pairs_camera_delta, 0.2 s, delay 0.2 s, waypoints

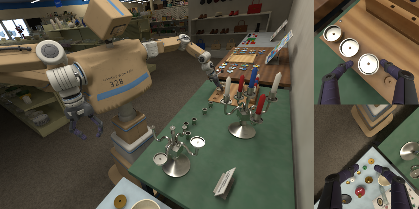R -253 119 581, 13 84 52, 98 -18 5, 36, tips 0 -27 146, 0 26 146. L 522 -140 1262, 60 64 49, 14 51 -85, 66, tips 0 41 146, 0 -41 146. Base. Camera 637, -12 -84 -53

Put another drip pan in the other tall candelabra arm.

R: position x=+0 y=+1 z=+0 rotation rx=+0.2 ry=+0.0 rz=+0.2 index index_x=+0 index_y=+1 index_z=+0 | L: position x=+0 y=+9 z=+4 rotation rx=-0.2 ry=+0.2 rz=+0.0 grip=-1 thumb thumb_x=+0 thumb_y=+0 thumb_z=+0 index index_x=+0 index_y=+0 index_z=+0 | base forward=+0 left=+0 turn_left=+0.0
